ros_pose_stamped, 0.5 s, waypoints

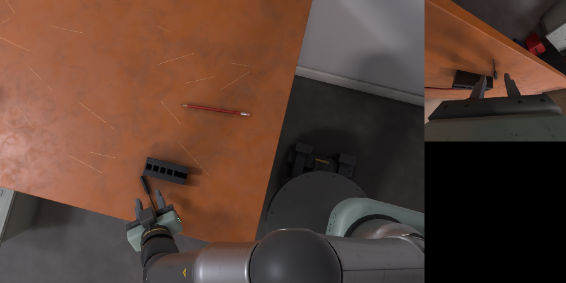R 570 27 34, 41 -50 -76, 77 64 0, 40. Camera 428 -53 957, 4 -10 -99, -97 -26 -1
pose: {position: {x: 0.5696, y: 0.0270, z: 0.0342}, orientation: {x: 0.399, y: 0.849, z: -0.148, w: 0.312}}
gripper: {position: 0.0400}

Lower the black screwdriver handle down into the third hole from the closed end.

pose: {position: {x: 0.5712, y: 0.0248, z: 0.0171}, orientation: {x: 0.400, y: 0.849, z: -0.148, w: 0.312}}
gripper: {position: 0.0300}
